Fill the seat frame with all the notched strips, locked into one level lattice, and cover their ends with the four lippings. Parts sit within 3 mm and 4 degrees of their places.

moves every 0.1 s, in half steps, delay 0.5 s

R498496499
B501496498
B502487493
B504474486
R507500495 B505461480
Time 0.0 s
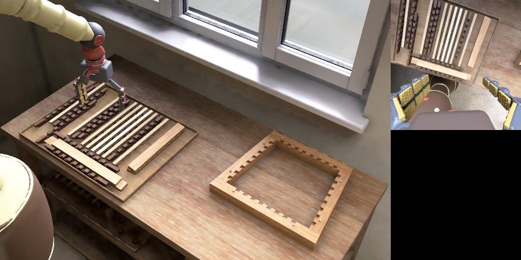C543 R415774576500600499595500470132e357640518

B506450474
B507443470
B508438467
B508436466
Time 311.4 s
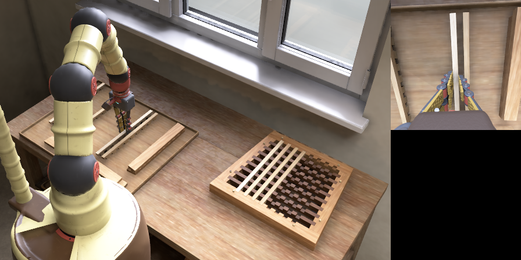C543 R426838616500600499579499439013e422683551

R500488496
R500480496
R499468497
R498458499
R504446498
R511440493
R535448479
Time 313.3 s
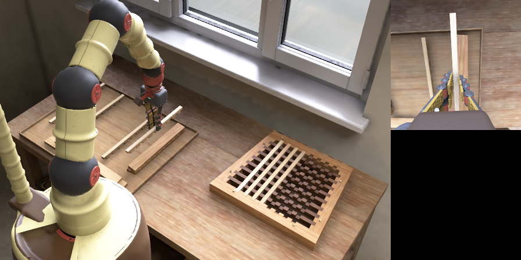C543 R460820601499600499579500439013e439669537

R589496454
R592496456
R595496456
R595498456
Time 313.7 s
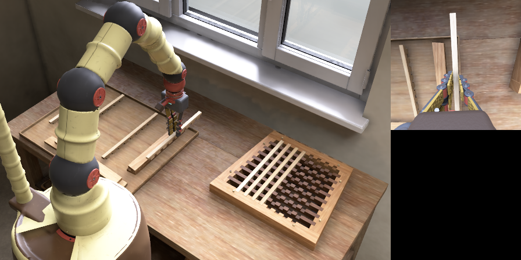C543 R480820592499600499579500439013e449668532

R591498458
R590498457
R590496457
R590494457
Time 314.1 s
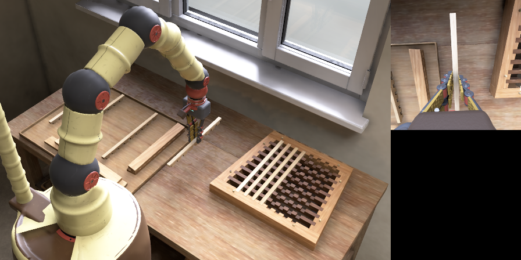C543 R499820583500600499580500439013e459669527

R590494460
R593496459
R594498457
R593496459
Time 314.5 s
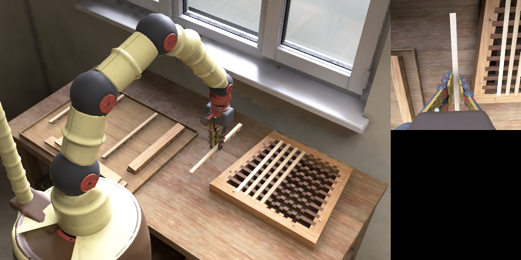C543 R519820574499600499579500439013e470671522

R589492459
R586490460
R583490460
R578492462
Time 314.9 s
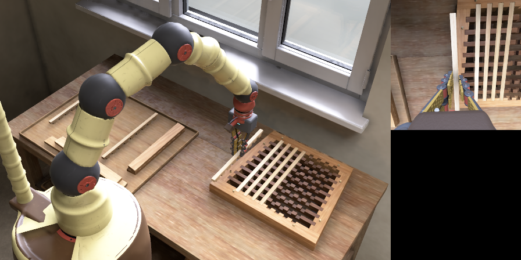C543 R539820566499600499579500439013e480675518

R572492468
R564494470
R559496474
R551500476
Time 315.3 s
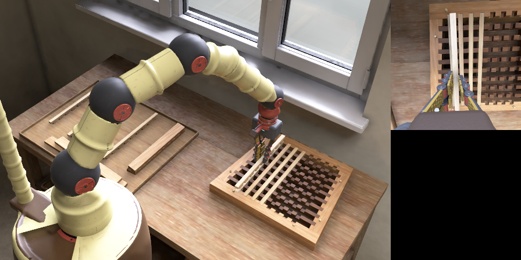C543 R558819557499600499580500439013e490680513

R545502478
R531514483
R518522489
R506526494
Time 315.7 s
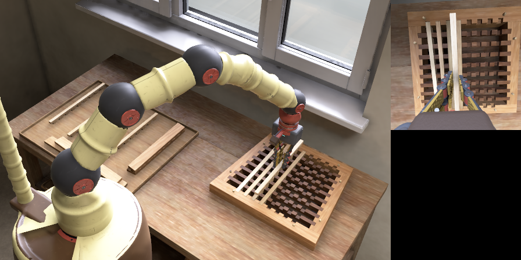C543 R573818550499600499579500439013e498686509

R501520498
R497514501
R497510501
hold
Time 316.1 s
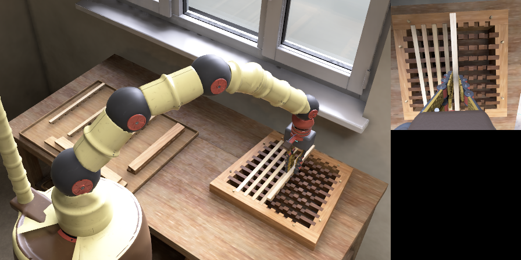C543 R582821546499600499579500439013e504692507

hold
hold
hold
hold
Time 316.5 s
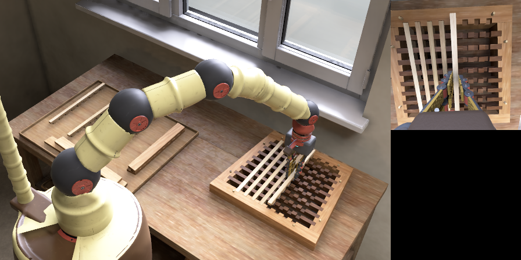C543 R583826546500600499579499439013e505695507

hold
hold
R493496500
hold
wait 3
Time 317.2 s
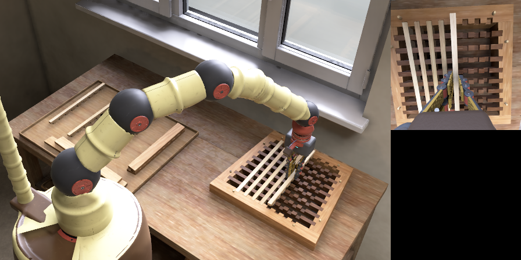C543 R583827546500600499579499439013e506696507

hold
hold
hold
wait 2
R498496499
